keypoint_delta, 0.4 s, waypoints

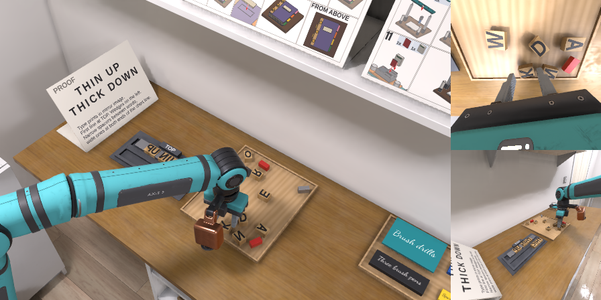R 6 1080 704, 0 100 0, 90 0 -43, 44. Base. Camera 1137, 0 75 67, 100 -1 0

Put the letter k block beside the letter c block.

R498526500501501499501501499 B500500500
